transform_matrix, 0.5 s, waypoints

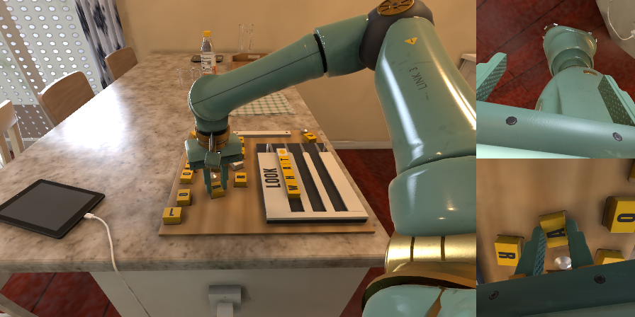R 475 -311 35, 0 1 -100, 46 89 1, 26. L 320 189 315, 0 0 -100, 0 -100 0, 110. Base. Head -45 36. Camera 154 -62 405, 57 -57 -59, -71 -71 0
right matrix: -0.890 0.456 -0.004 0.475 0.456 0.890 0.009 -0.311 0.008 0.007 -1.000 0.035; gripper: 0.026
left matrix: 1.000 0.000 -0.001 0.320 0.000 -1.000 0.002 0.189 -0.001 -0.002 -1.000 0.315; gripper: 0.110
base: 0.000 0.000 0.000
head: -0.785 0.628

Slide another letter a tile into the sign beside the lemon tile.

right matrix: -0.932 0.363 -0.006 0.474 0.363 0.932 0.009 -0.320 0.009 0.007 -1.000 0.054; gripper: 0.000
left matrix: 1.000 0.000 -0.002 0.320 0.000 -1.000 0.002 0.189 -0.002 -0.002 -1.000 0.315
